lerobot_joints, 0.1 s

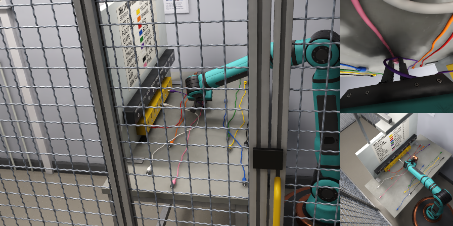R joints -10 2 114 -53 64 103, 695 -52 19, 28 -68 -68, 93 37 1, 15. Camera -253 1452 901, 54 -70 -47, -82 -57 -9
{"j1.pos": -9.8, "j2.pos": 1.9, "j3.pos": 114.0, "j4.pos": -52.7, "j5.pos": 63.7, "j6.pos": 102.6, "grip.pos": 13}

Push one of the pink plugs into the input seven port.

{"j1.pos": -9.8, "j2.pos": 2.0, "j3.pos": 114.0, "j4.pos": -52.7, "j5.pos": 63.7, "j6.pos": 102.5, "grip.pos": 0}
